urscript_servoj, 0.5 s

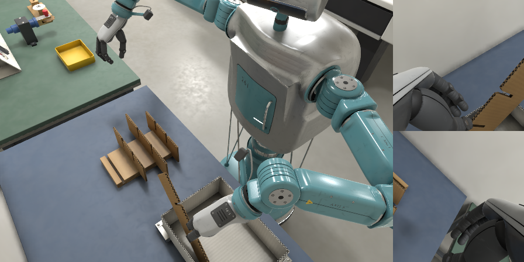R joints 117 72 -81 118 -99 81 -138, 499 -313 214, 0 0 -100, 100 9 0, 25, tips 15 27 124, 21 67 125, 4 67 125. L joints 98 72 -72 110 79 -64 49, 553 305 172, 5 -30 -95, -100 -5 -4, 11, tips 15 -34 124, 21 -60 126, 4 -60 125. Torso joints 230. Base. Camera 701 521 811, -34 -54 -77, -85 53 0
servoj([2.0398, 1.2575, -1.4176, 2.0662, -1.7262, 1.4075, -2.4049]) # right
rq_move(188) # right
set_thumb([0.015, 0.027, 0.124]) # right
set_index([0.021, 0.067, 0.125]) # right
set_middle([0.004, 0.067, 0.125]) # right
servoj([1.7056, 1.2545, -1.2560, 1.9280, 1.3714, -1.1256, 0.8597]) # left
rq_move(227) # left
set_thumb([0.015, -0.034, 0.124]) # left
set_index([0.021, -0.060, 0.126]) # left
set_middle([0.004, -0.060, 0.125]) # left
set_torso([0.230])
set_base([0.000, 0.000, 0.0000])

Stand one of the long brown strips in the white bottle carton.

servoj([2.0427, 1.2576, -1.4158, 2.0656, -1.7239, 1.4104, -2.4058]) # right
rq_move(187) # right
set_index([0.021, 0.068, 0.125]) # right
servoj([1.5724, 1.2640, -1.2704, 1.8631, 1.5465, -0.8205, 0.8061]) # left
rq_move(194) # left
set_thumb([0.015, -0.027, 0.124]) # left
set_index([0.021, -0.066, 0.125]) # left
set_middle([0.004, -0.066, 0.125]) # left
set_torso([0.229])
